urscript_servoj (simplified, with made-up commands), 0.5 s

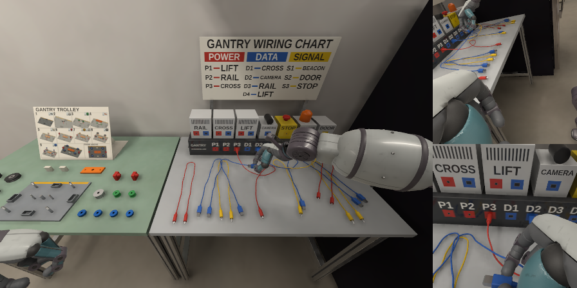R joints 104 62 -94 119 57 -53 91, 682 -173 116, -5 47 -88, 96 -23 -18, 4, tips 25 38 133, 28 69 137, 9 56 79. L joints 88 115 -86 134 126 -54 -55, 295 413 143, -22 -13 -97, -51 86 0, 11, tips 24 -36 133, 26 -81 135, 8 -54 93. Torso joints 480. Base. Head 0 37. Camera 203 0 607, 80 0 -60, 0 -100 0
right: servoj([1.8156, 1.0851, -1.6394, 2.0707, 0.9954, -0.9210, 1.5944])
right: rq_move(247)
right: set_thumb([0.025, 0.038, 0.133])
right: set_index([0.028, 0.069, 0.137])
right: set_middle([0.009, 0.056, 0.079])
left: servoj([1.5352, 2.0146, -1.4970, 2.3401, 2.2035, -0.9470, -0.9574])
left: rq_move(230)
left: set_thumb([0.024, -0.036, 0.133])
left: set_index([0.026, -0.081, 0.135])
left: set_middle([0.008, -0.054, 0.093])
set_torso([0.480])
set_base([0.000, 0.000, 0.0000])
set_head([-0.0001, 0.6471])

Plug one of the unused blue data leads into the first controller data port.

right: servoj([1.7564, 0.9531, -1.6064, 2.0912, 0.6932, -1.3435, 2.2527])
right: rq_move(255)
right: set_thumb([0.027, 0.058, 0.124])
right: set_index([0.031, 0.049, 0.124])
right: set_middle([0.009, 0.055, 0.079])
left: servoj([1.5350, 2.0138, -1.4979, 2.3390, 2.2039, -0.9468, -0.9582])
left: rq_move(231)
left: set_index([0.026, -0.080, 0.135])
left: set_middle([0.008, -0.054, 0.094])
set_base([0.000, 0.000, 0.0004])
set_head([-0.0029, 0.6471])
